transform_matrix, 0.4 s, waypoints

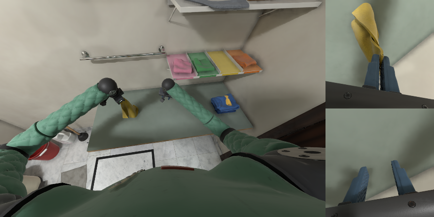R 719 -125 914, 31 0 -95, 33 94 11, 40. L 656 205 1023, 37 1 -93, 79 52 32, 4. Base. Head -9 54. Camera 134 -9 1603, 57 -9 -82, -15 -99 0
right matrix: -0.892 0.329 0.309 0.719 0.346 0.938 0.001 -0.125 -0.290 0.108 -0.951 0.914; gripper: 0.040
left matrix: -0.484 0.792 0.372 0.656 0.856 0.518 0.011 0.205 -0.184 0.324 -0.928 1.023; gripper: 0.004
base: 0.000 0.000 0.000
head: -0.151 0.949

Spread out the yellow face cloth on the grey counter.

right matrix: -0.892 0.328 0.309 0.719 0.346 0.938 0.002 -0.125 -0.290 0.109 -0.951 0.914
left matrix: -0.269 0.847 0.459 0.662 0.956 0.292 0.023 0.189 -0.115 0.445 -0.888 1.073
head: -0.152 0.947
